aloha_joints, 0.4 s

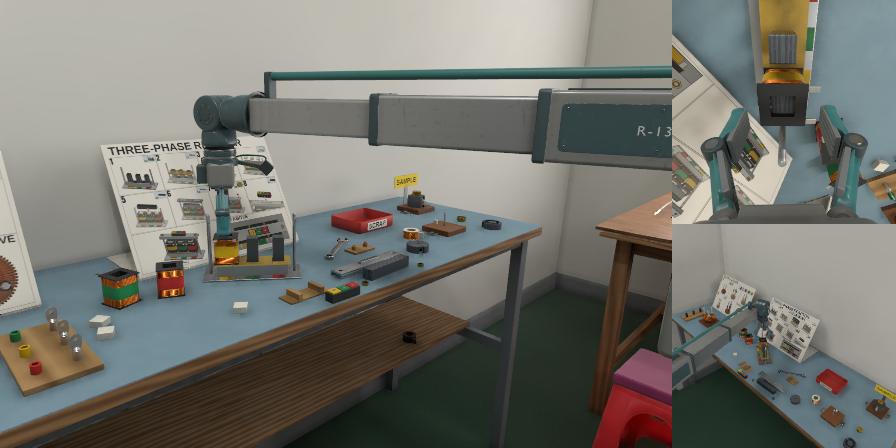R joints -17 90 225 229 0 -90 -41, 925 260 111, 0 -1 -100, -85 53 0, 68. Torso joints 655. Base. Camera 43 772 384, 70 -66 -26, -68 -73 1
[-0.290, 1.563, 0.225, 0.229, -0.005, -1.567, -0.720, 0.71, 0.655, 0.000, 0.000, 0.000]

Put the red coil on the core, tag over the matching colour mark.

[-0.350, 1.613, 0.231, 0.234, -0.006, -1.612, -1.402, 0.79, 0.655, 0.000, 0.000, 0.000]
